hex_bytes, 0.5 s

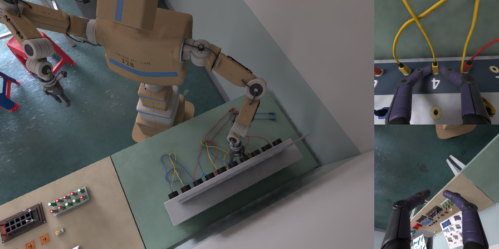R -578 977 468, -8 98 -18, 88 -2 -47, 25, tips 0 -21 146, 0 21 147. L 301 1295 236, 22 86 -46, 90 0 44, 12, tips 0 13 145, 0 -16 145. Base. Camera 2144, 1 94 35, 100 -1 0

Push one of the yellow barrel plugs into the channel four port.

80480B7FB800800800CE5800800800800800800801808809800800800BD88008287F580081C7F6800800800
